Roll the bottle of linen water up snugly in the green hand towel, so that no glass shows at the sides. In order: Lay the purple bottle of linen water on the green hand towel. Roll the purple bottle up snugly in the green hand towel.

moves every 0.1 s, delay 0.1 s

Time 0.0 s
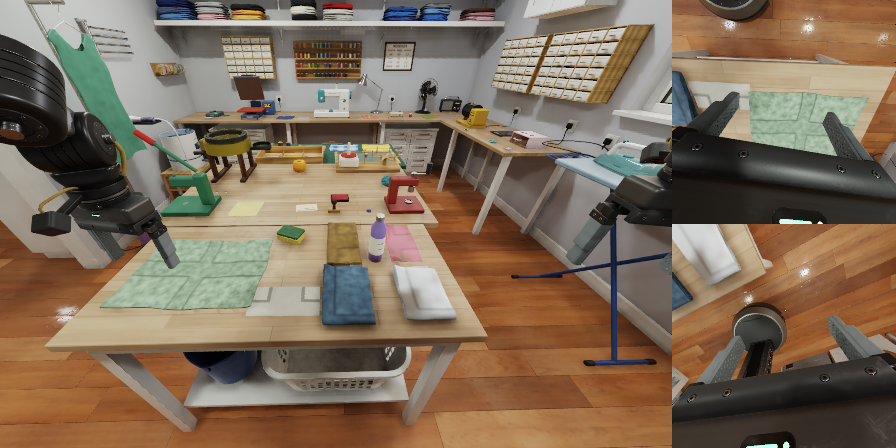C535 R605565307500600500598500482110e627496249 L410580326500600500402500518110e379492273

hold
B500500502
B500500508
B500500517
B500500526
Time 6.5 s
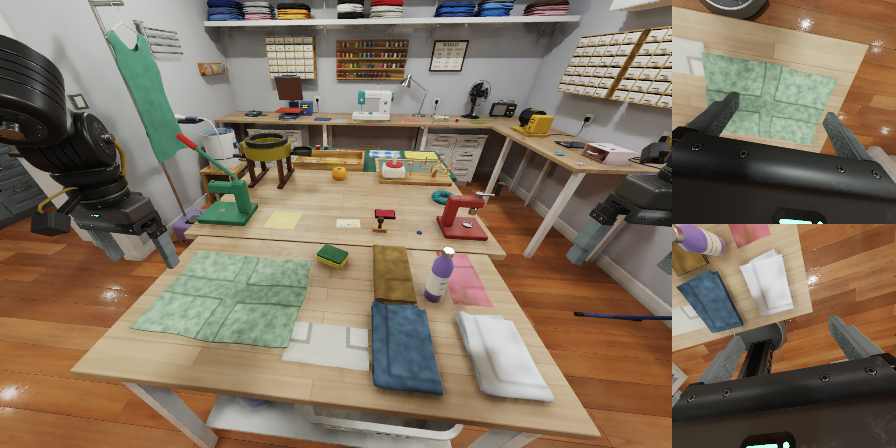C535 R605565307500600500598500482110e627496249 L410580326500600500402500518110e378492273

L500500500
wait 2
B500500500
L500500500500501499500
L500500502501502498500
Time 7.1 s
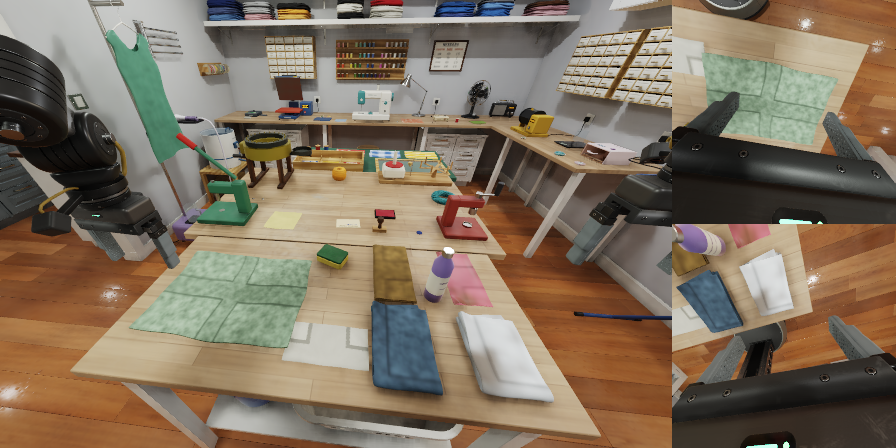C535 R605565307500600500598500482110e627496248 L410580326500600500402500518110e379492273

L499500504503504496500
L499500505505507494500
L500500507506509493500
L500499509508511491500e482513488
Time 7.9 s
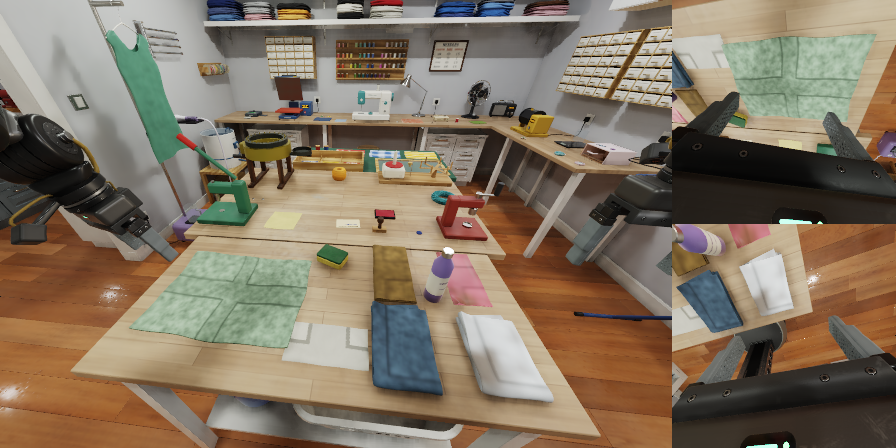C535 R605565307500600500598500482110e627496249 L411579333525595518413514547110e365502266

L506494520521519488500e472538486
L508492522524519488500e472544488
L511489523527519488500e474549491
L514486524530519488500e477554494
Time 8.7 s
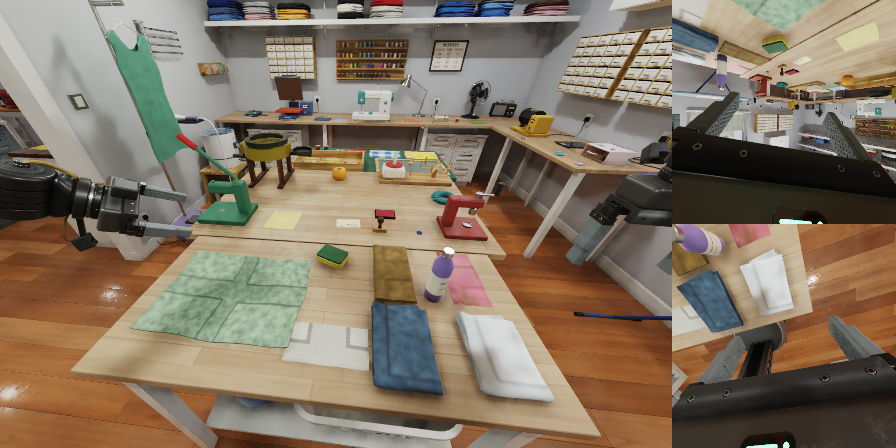C535 R605565307500600500598500482110e627496249 L422569353572547551454477586110e345542260

L530487527531509489500e505563527
L536495526525508489500e512559534
L543501523519508490500e518548538
L548505519514507491500e521535538
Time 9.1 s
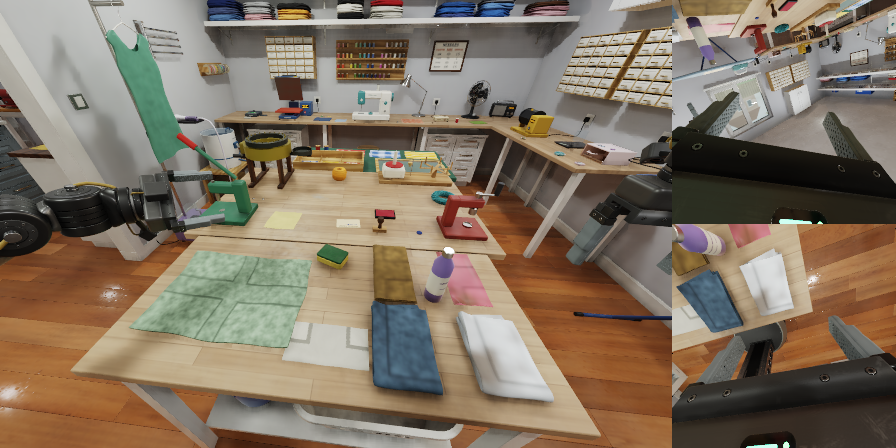C535 R605565307500600500598500482110e627496248 L436564364584511552459449576110e347569271

L554510517509507492500e526528542
L564516516504508494500e533525548
L572522516497509496500e540522551
L576529514490509498500e544516550
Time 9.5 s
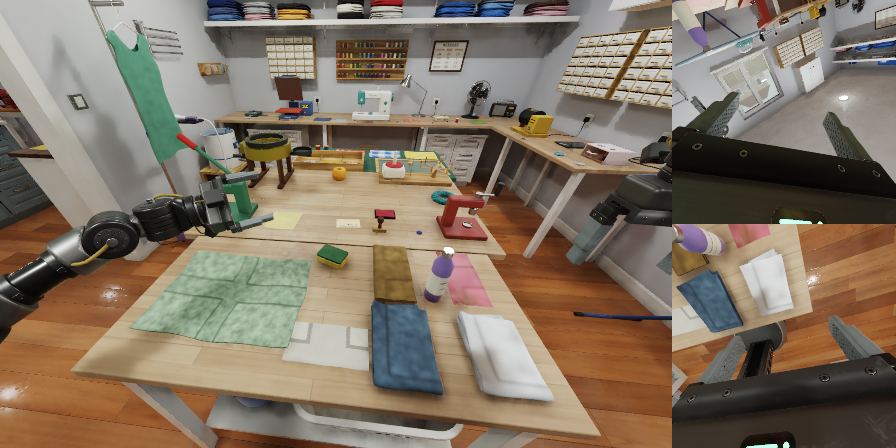C535 R605565307500600500598500482110e627496249 L462569372591496542463445575110e359583290

L577534510485509500500e548513547
L575536504482509503500e550510542
L572537498481508505500e550505538
L571536492481507507500e551501534
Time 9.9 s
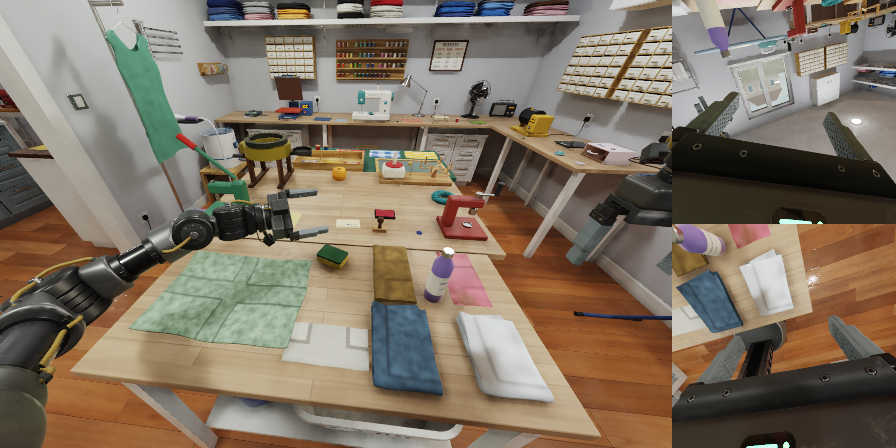C535 R605565307500600500598500482110e627496249 L496583375596505528476463590110e380589310

L565534489482506509500e550499529
L561531485484506510500e549496525
L555528482487505511500e546493521
L549525481489505511500e544490518
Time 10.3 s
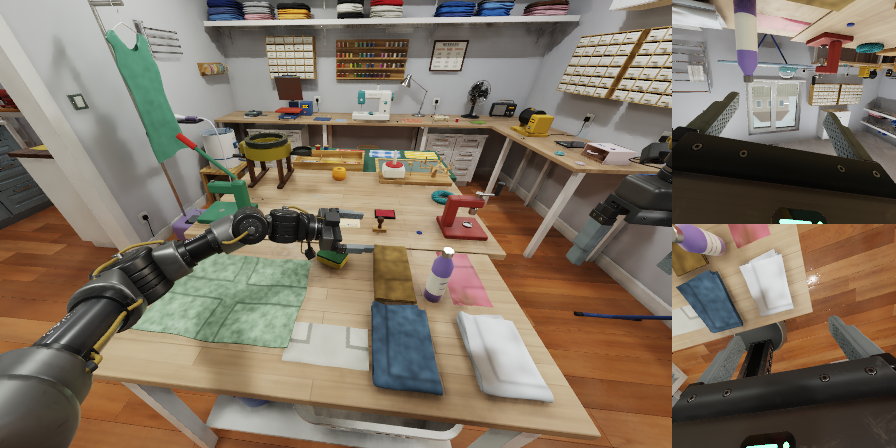C535 R605565307500600500598500482110e627496248 L524597369596523515489483598110e402589323

L544523481491504511500e542491514
L538520482493503510500e538491511
L532517483494503509500e532490508
L526514484495502509500
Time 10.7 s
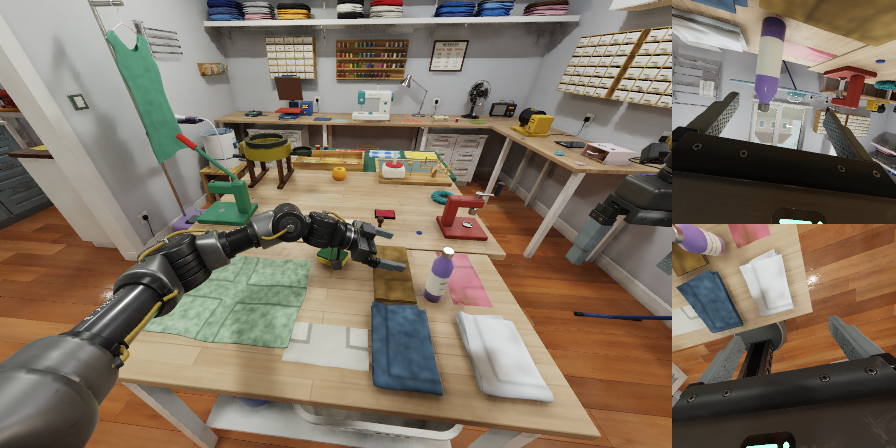C535 R605565307500600500598500482110e627496249 L543607361592539505496495600110e421585330

L521511486497501508500
L516509489498501506500
L512507492498501504500
L507504495499501503500
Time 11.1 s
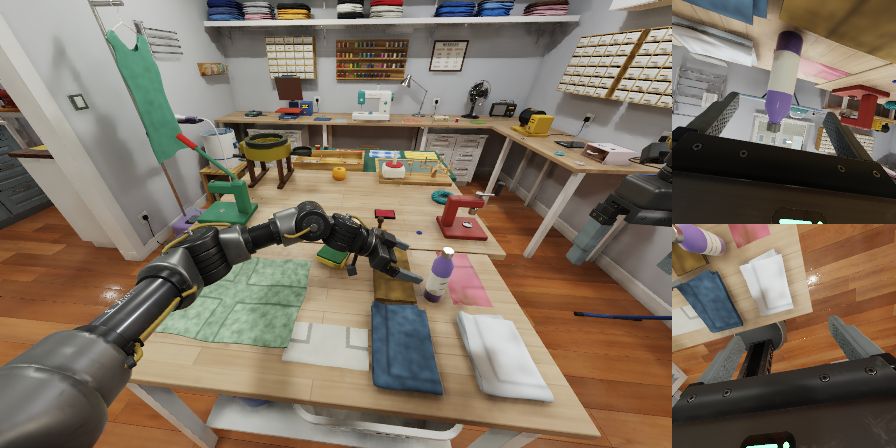C535 R605565307500600500598500482110e627496249 L552612356588548501499499600110e432582332

L503502498
hold
L500500499
hold
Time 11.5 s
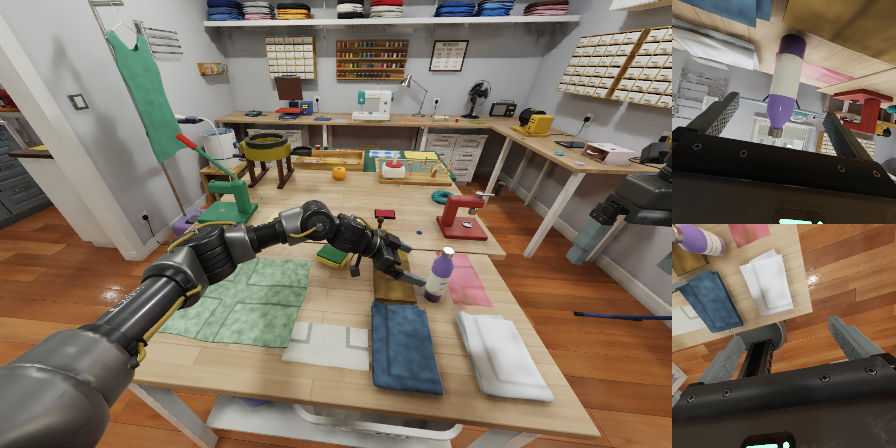C535 R605565307500600500598500482110e627496249 L553613355587550501499500600110e435581332

hold
L519509500500500500486
L537519500500500500472
L543524500e542507495
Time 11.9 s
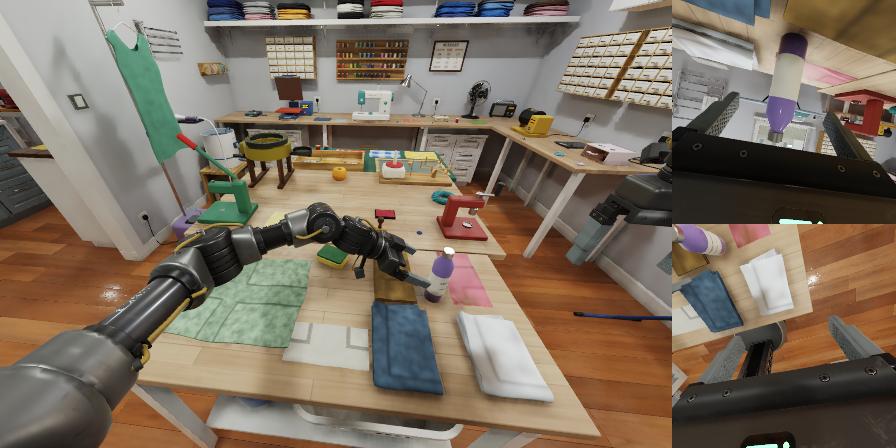C535 R605565307500600500598500482110e627496249 L559615355587550500500500600109e439582332

L539522501500499500470
L531518500
L523515499
L512508500
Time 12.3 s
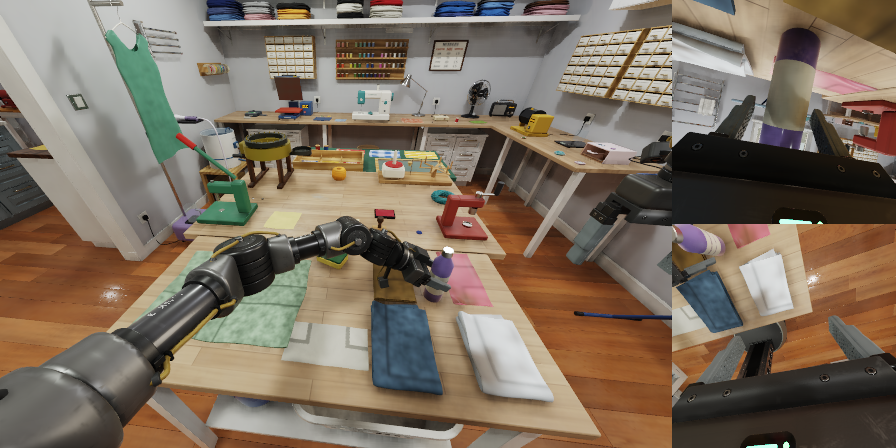C535 R605565307500600500598500482110e626496248 L574624354587550500499500600072e455585329

L504503500501500500500
hold
L500500500500500500460
L500499500500500500460
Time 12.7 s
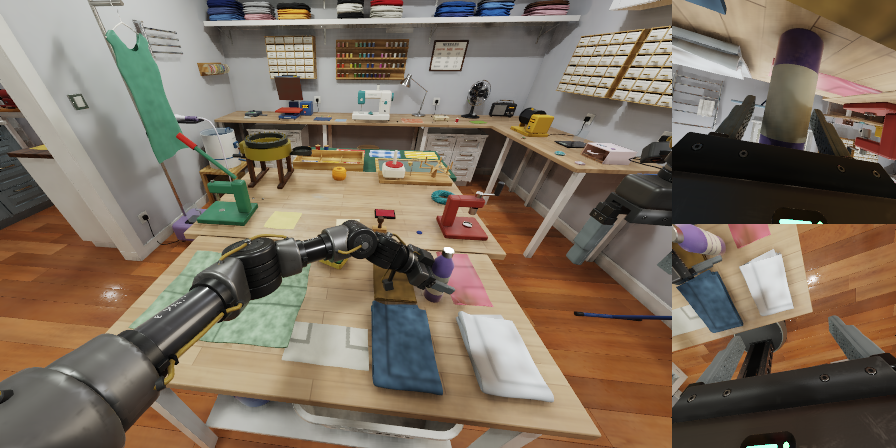C535 R605565307500600500598500482110e627496248 L576626354587550501499499600072e459586328

L500499500500500500460
L500500500500500500460
L500500499500500500460
L500500499500500500490
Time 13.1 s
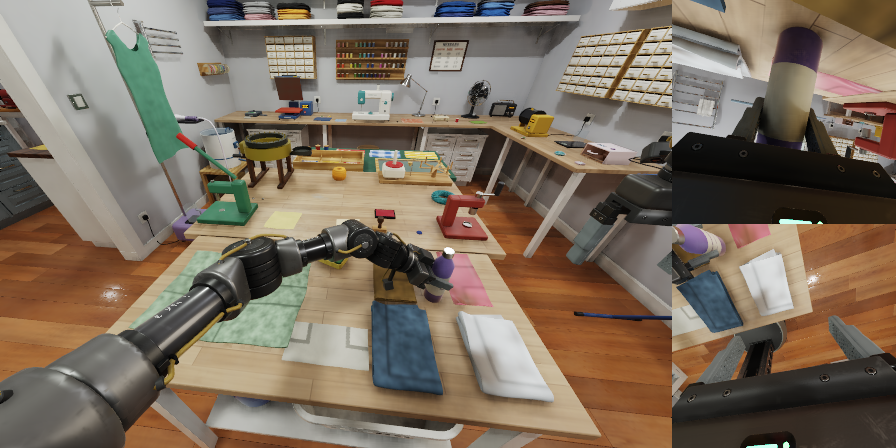C535 R605565307500600500598500482110e627496249 L576625355587550501499499600050e459586328

L500498499500500500490
L500488499500500500490
L500475499
L500464500
L500461500
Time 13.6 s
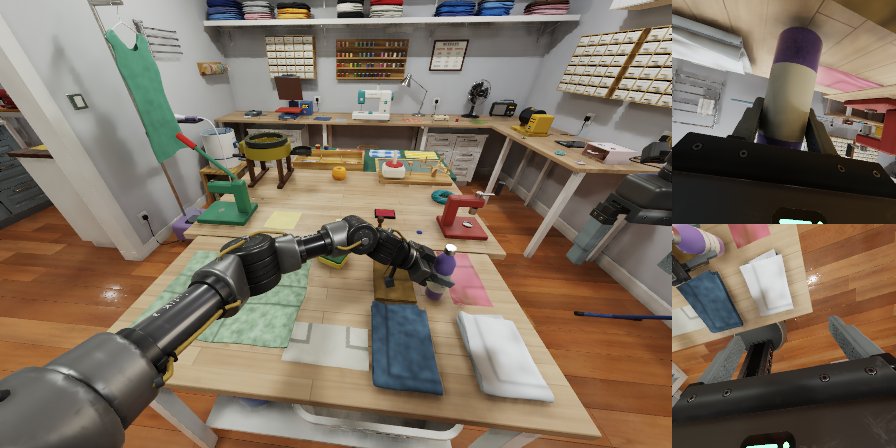C535 R605565307500600500598500482110e626496248 L576621354586550501499500600050e458583328

L500473501
hold
hold
hold
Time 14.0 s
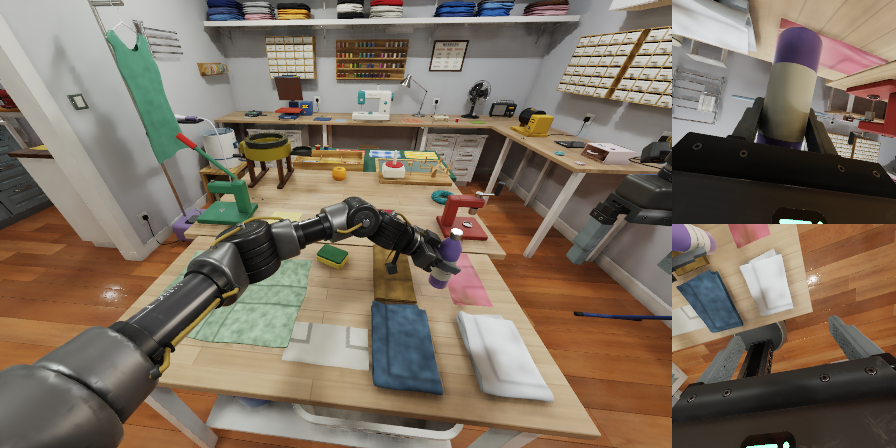C535 R605565307500600500598500482110e627496249 L576610355586550501499499600050e458577330

L487496500502503502500
L472494500505506505500e479485507
L456493500509509507500e467478510
L446493500511511509500
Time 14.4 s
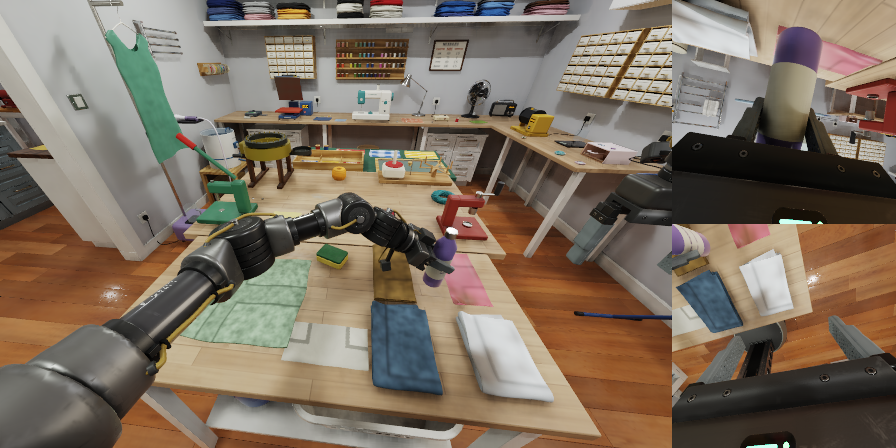C535 R605565307500600500598500482110e626496248 L571609355585553499504496600050e454575331

L441492501512512511500
L441492502512513512500
L442493502512513511500
L440494503512513511500
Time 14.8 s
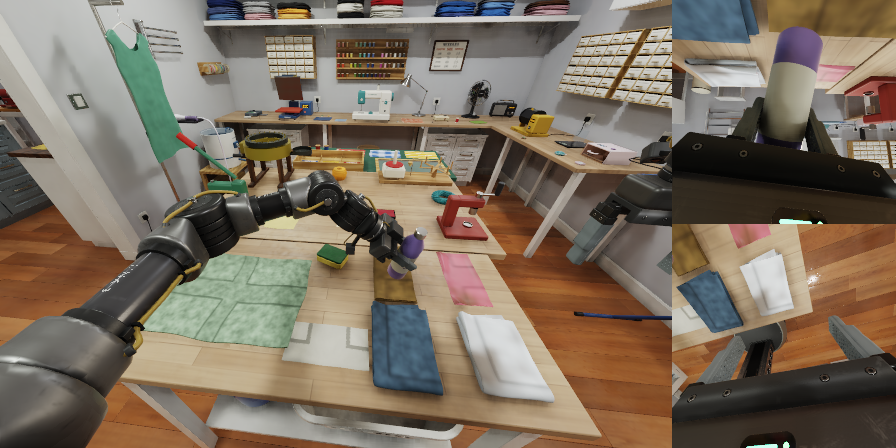C535 R605565307500600500598500482110e627496248 L547607355575566496522481595050e437564334

L439496502512512511500e463473496
L438497502512512511500e463473494
L439498501512513512500e464474492
L441499501512513512500
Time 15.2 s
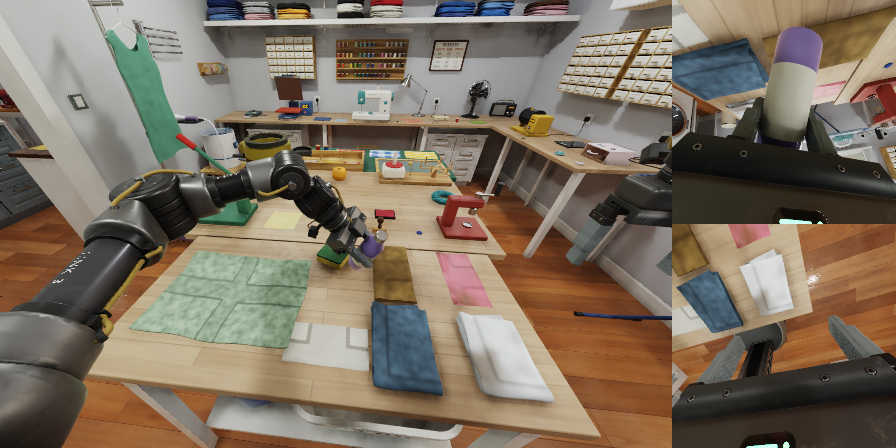C535 R605565307500600500598500482110e627496248 L518606357561579497546468583050e417551332

L441499501512513511500
L440498503513512511500
L439498504513512511500
L440497504512513512500
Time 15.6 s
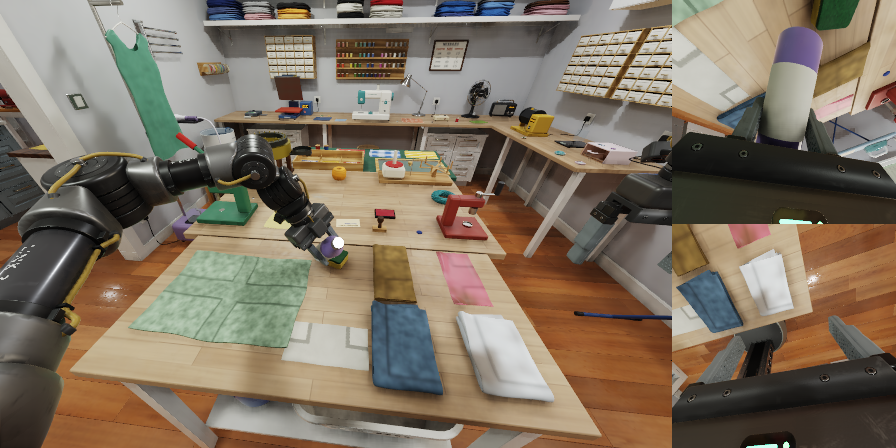C535 R605565307500600500598500482110e626496248 L495605357549587502563463568050e406544328

L441497503512513512500e469483483
L441498502512512511500e468486481
L440499503512512511500e468491480
L438500504512512512500e468495479
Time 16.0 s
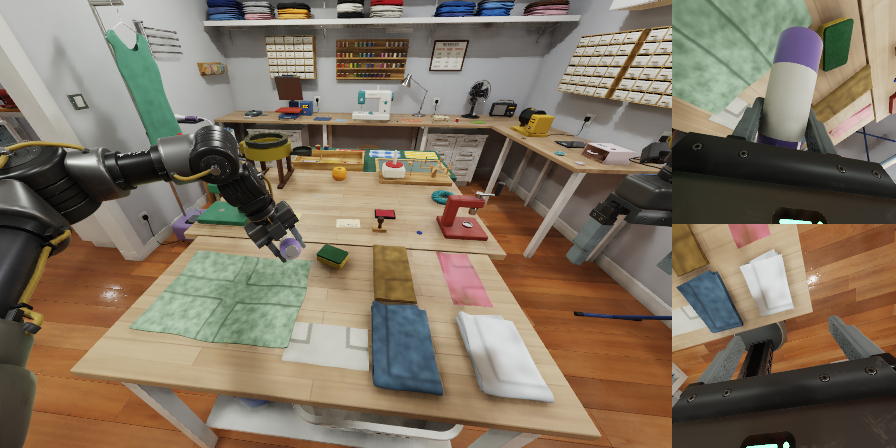C535 R605565307500600500598500482110e627496248 L466605359534593512582465544050e388538319

L440499505512512511500e470492477
L440500505512512511500e470490474
L441500505512512511500e469496473
L439500505513512511500e468503471
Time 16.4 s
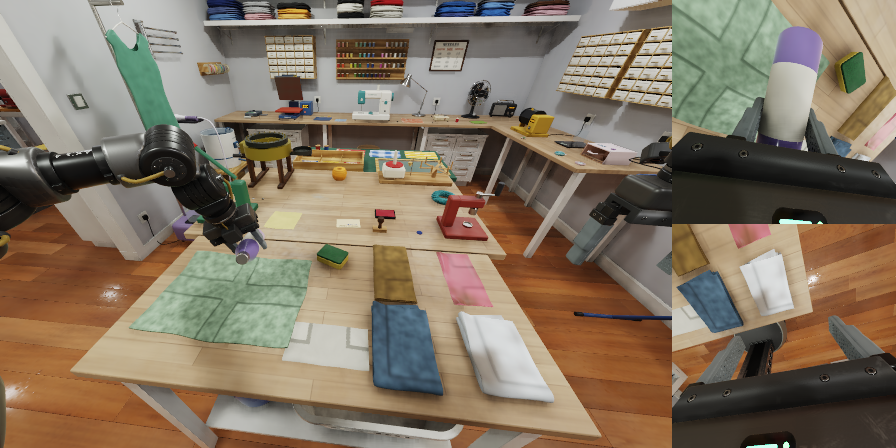C535 R605565307500600500598500482110e627496248 L440606362521595524594473522050e375536308

L440500504513512511500
L440501503512512511500
L442502503512512511500
L444503503512511511500
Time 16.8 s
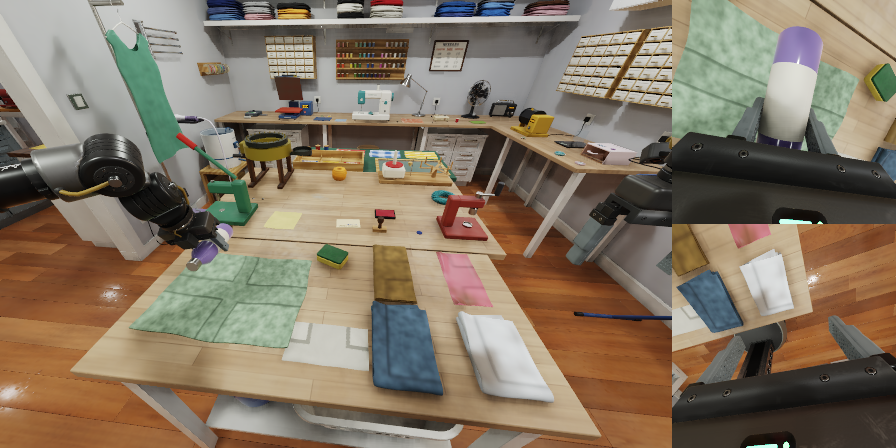C535 R605565307500600500598500482110e627496248 L417606364513592537599485502050e364539298

L454502503510509509500
L467501502507506506500
L483500501504503504500
L496499501502501501500
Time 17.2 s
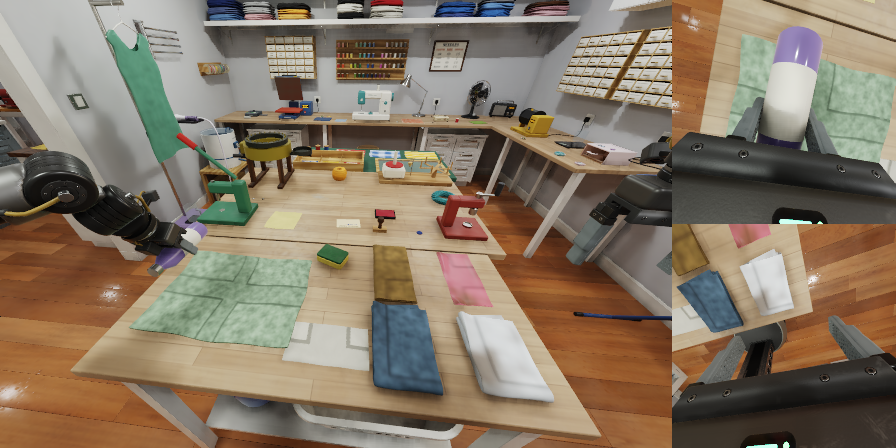C535 R605565307500600500598500482110e627496249 L397608365508587548599498487050e354547285

hold
hold
hold
hold
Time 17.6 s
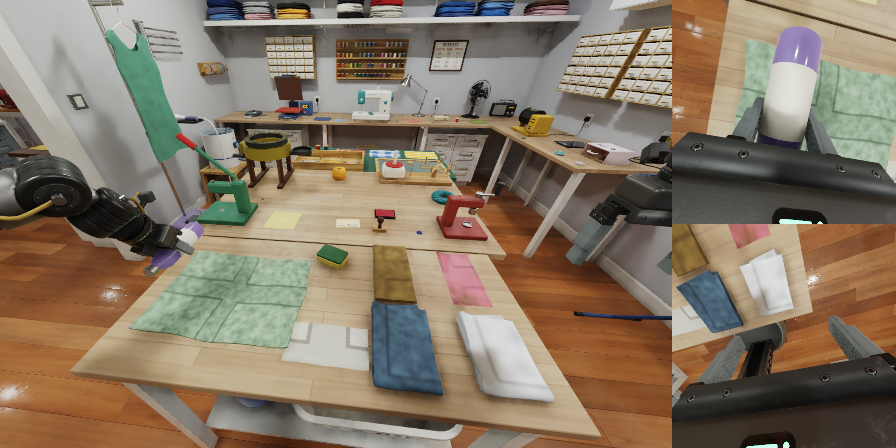C535 R605565307500600500598500482110e627496248 L395608366507587549599500486050e353548284

L500498499
hold
L501498499
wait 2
L500498499
L497508500
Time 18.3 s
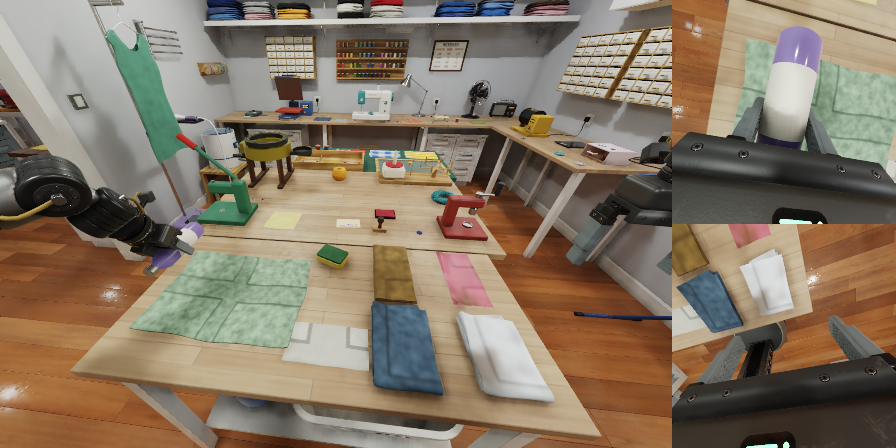C535 R605565307500600500598500482110e627496248 L395608366507587549599499486050e353548284

L493525501
L490538502e498511498
L488542502e497510496
L488542500e498513499
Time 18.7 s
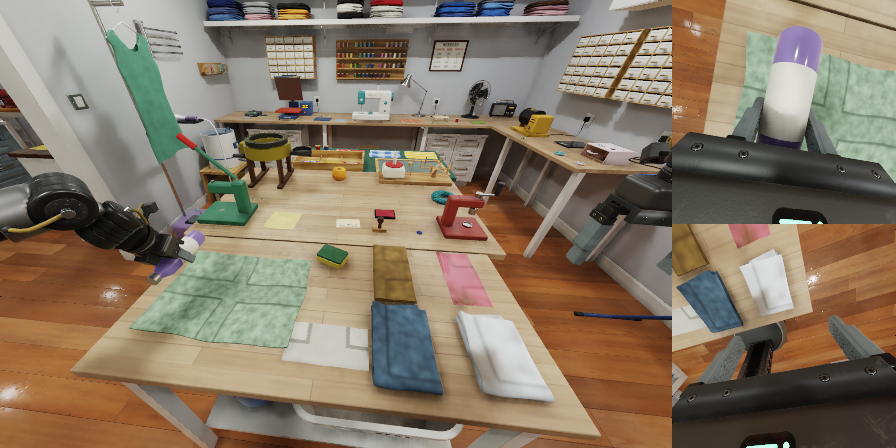C535 R605565307500600500598500482110e627496248 L393618366507587549599500486050e352551283

L489542500
L490536500
L492526500
L495517499
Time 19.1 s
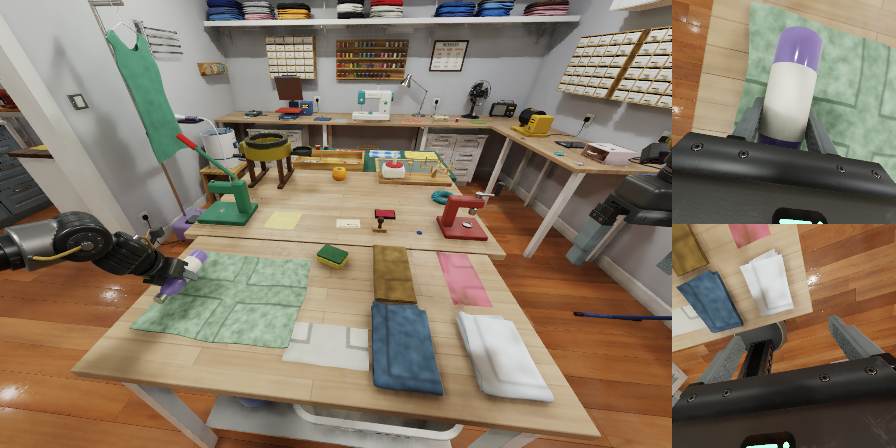C535 R605565307500600500598500482110e627496248 L388638367507587549599499486050e352557283

L499509498
L501504499501500500522
hold
hold
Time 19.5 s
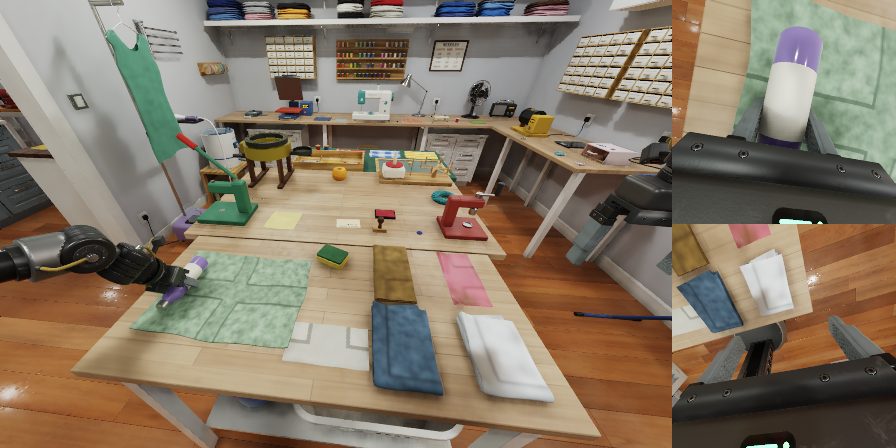C535 R605565307500600500598500482110e627496248 L387643367507586550599500486053e352558283

hold
hold
hold
L500490499
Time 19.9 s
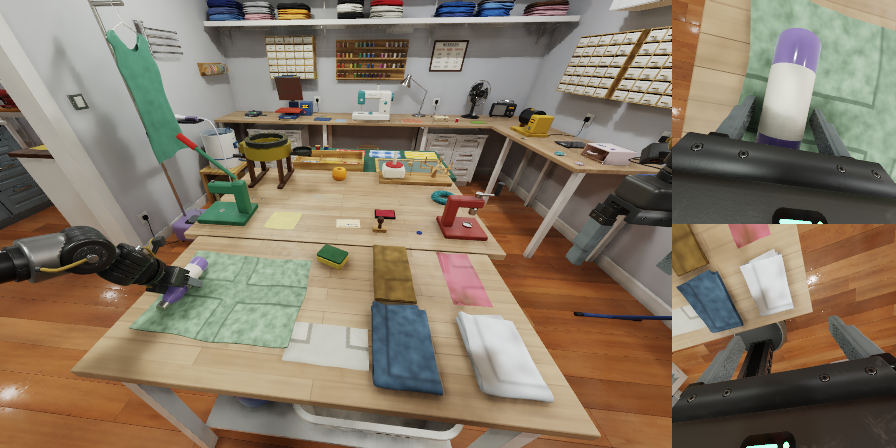C535 R605565307500600500598500482110e627496249 L387642367507586550599500486072e352558283

L499470499
L496461499497500501500
L493463499493500501500
L490476504489500502476
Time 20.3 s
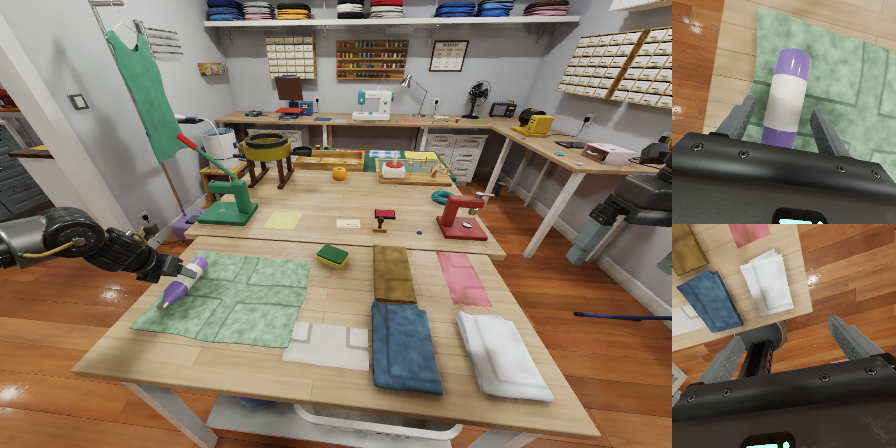C535 R605565307500600500598500482110e627496249 L386630367507588548599500486072e351556282

L490490511487500502500e518483530
L486503512487500502462e519486530
L475513506488500502500e515492522
L475514501491499501500e509499513
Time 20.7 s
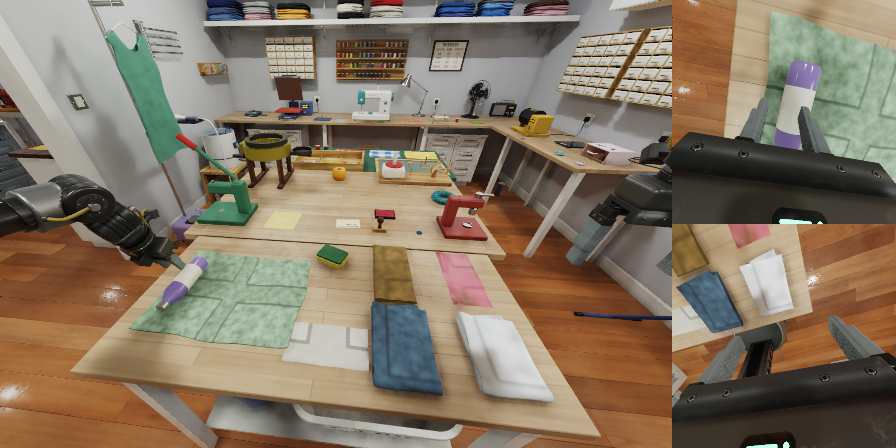C535 R605565307500600500598500482110e627496248 L380628370505595531599500486032e356550291

L487506500
hold
hold
hold
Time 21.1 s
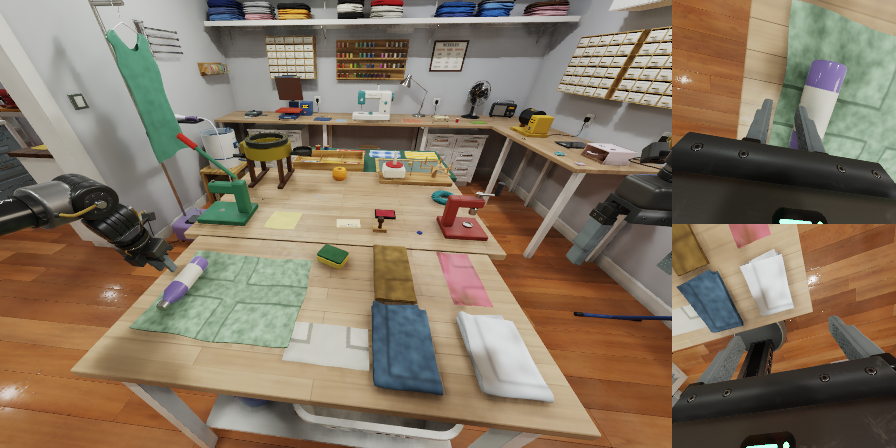C535 R605565307500600500598500482110e627496249 L375630370504597526599499487030e359549295

hold
hold
L499500500
hold
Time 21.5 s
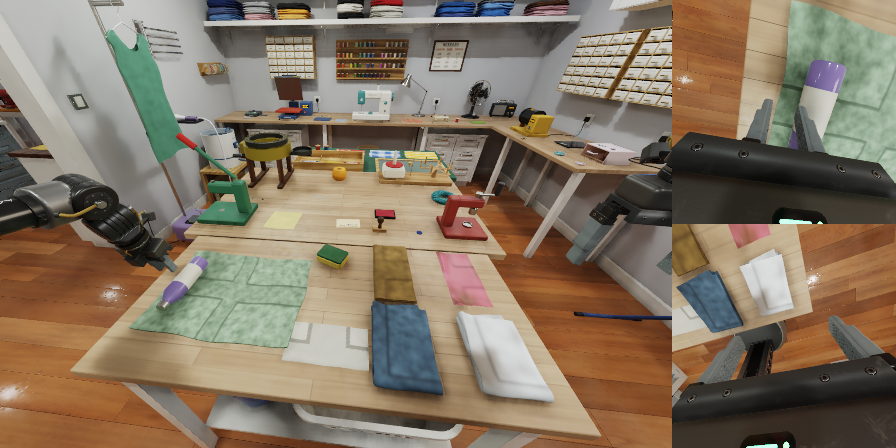C535 R605565307500600500598500482110e627496249 L375630370504597526599499487030e359549294

hold
L499517499500500500503
L498533498
L497533499
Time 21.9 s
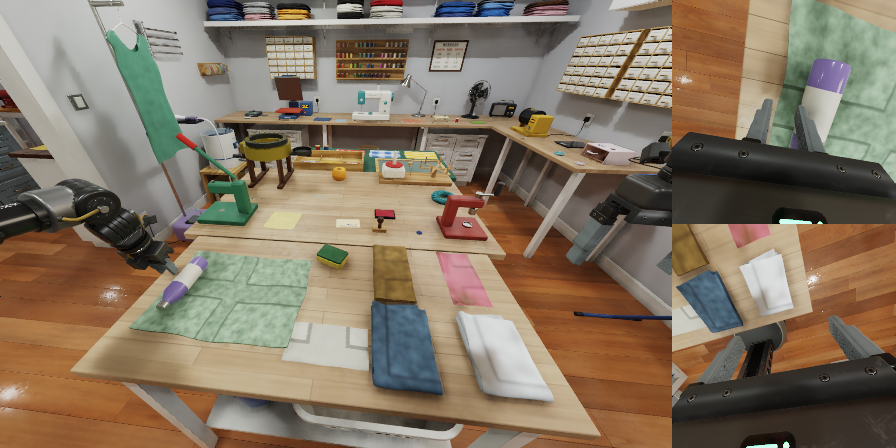C535 R605565307500600500598500482110e626496249 L374635370504597525599500487033e359550295

L498522500500501500495
L500513499
L501507498500500500486
L502503499
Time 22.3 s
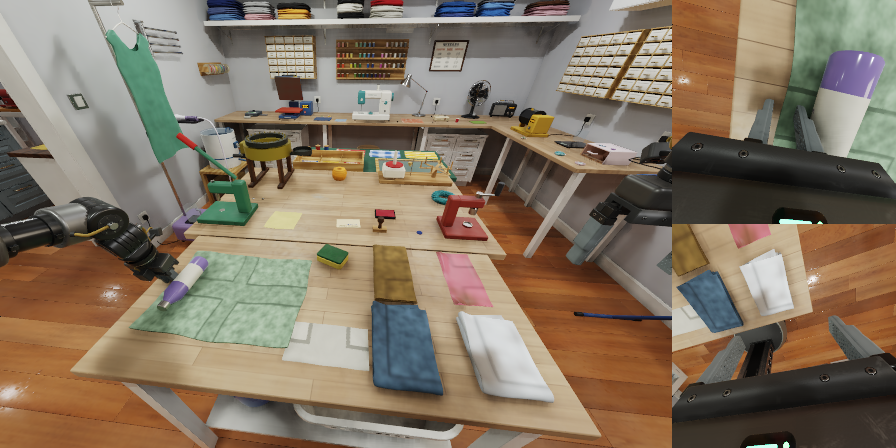C535 R605565307500600500598500482110e627496249 L374643370504597526599499486022e360555296

L502503499500500501491
L503503499
L503503499500500500495
L504503499500500500495
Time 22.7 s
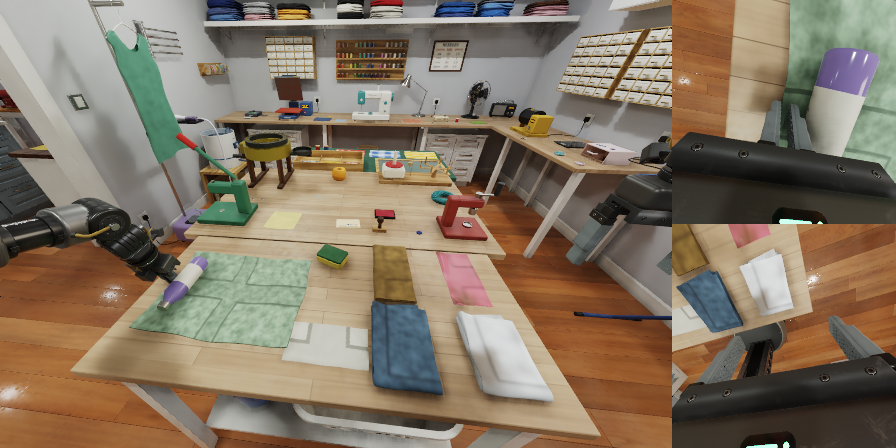C535 R605565307500600500598500482110e627496249 L375643370504596526599500486004e359555296

L503504499
L502504499
hold
hold
L504494499
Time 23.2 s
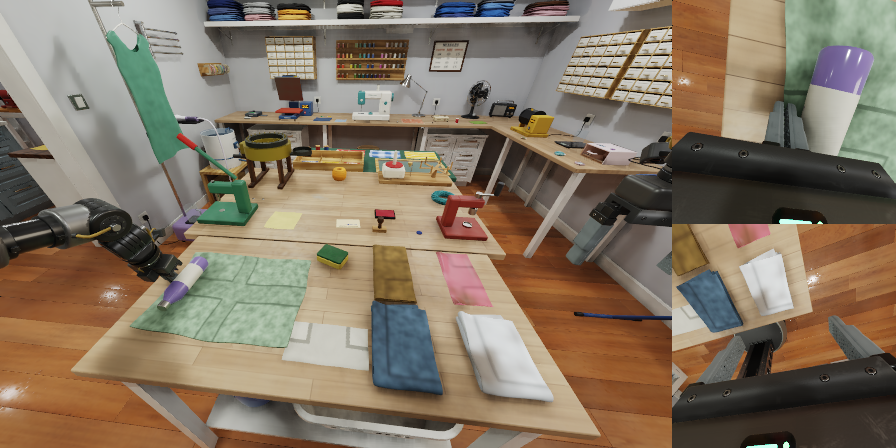C535 R605565307500600500598500482110e627496249 L376643370504596526599500486004e359555296

L508484499
L511480499
L514480497
L518481497
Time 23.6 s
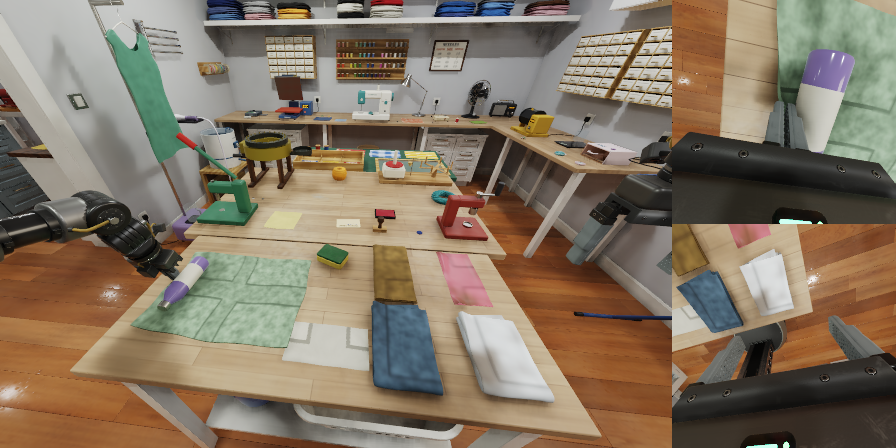C535 R605565307500600500598500482110e627496248 L379638369504597526599500486003e360553295

L522483498
L526486498e505489505
L528488497
L529490496
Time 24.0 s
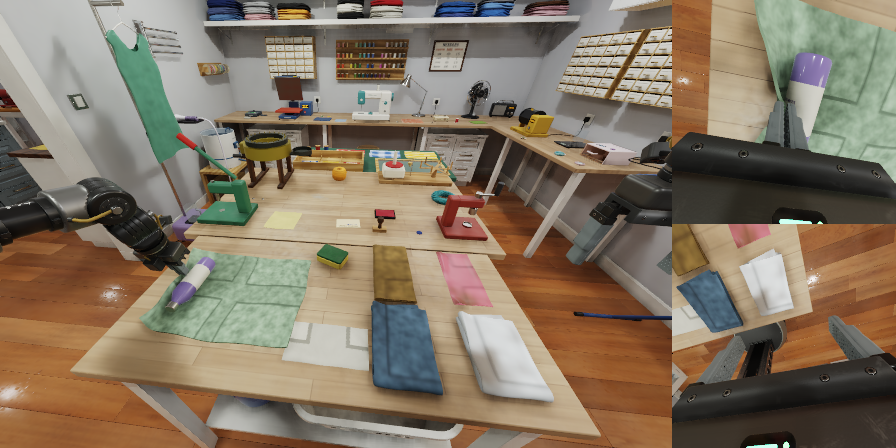C535 R605565307500600500598500482110e627496249 L388631368504596526599500486003e361549297

L529494495
L530499496
L531503496
L530507497
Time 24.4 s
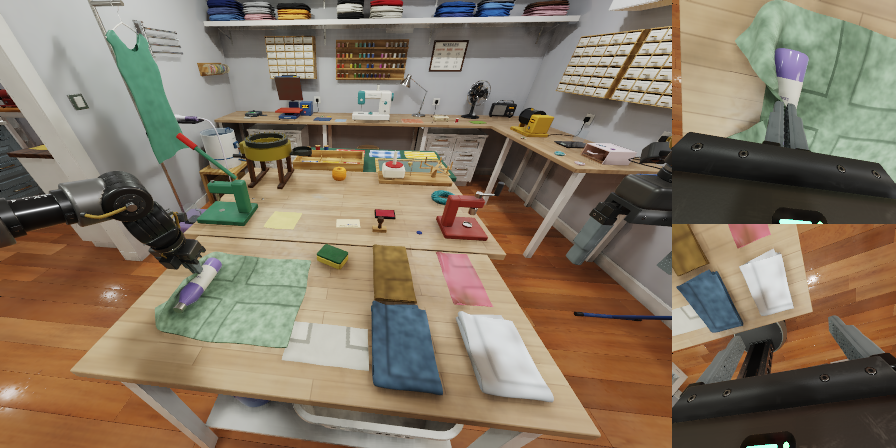C535 R605565307500600500598500482110e627496249 L401628366503596526599500486003e364547301

L529511496
L527515496
L522518496
L511524498e508507509
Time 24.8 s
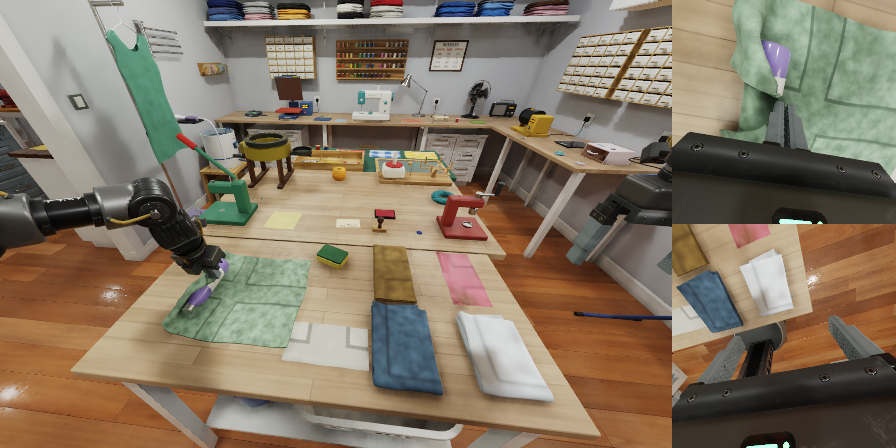C535 R605565307500600500598500482110e627496249 L414633364503596526599500486003e369548307

L501528499499500500511
L498520499
L500506499500499500515
L501492499
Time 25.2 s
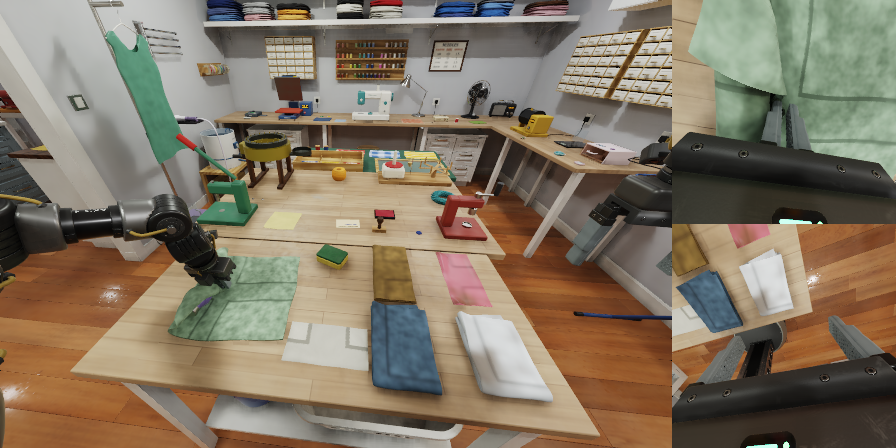C535 R605565307500600500598500482110e627496249 L417642364503597525599500486014e372551310

L501481500500500500504
L501469501
L499462501501501499528
L496469502503507495500
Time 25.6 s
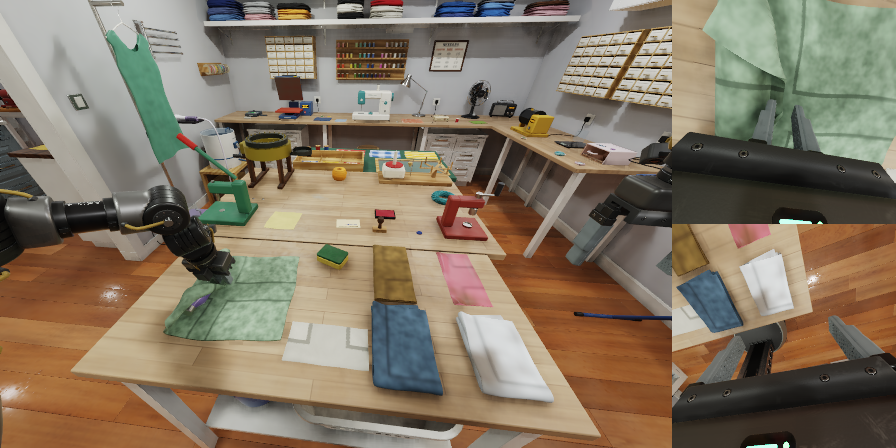C535 R605565307500600500598500482110e627496249 L418634364503597526599500486022e372548309

L493481503506514492500
L491487504509520488500
L490488504512524484500
L488489504513526483500
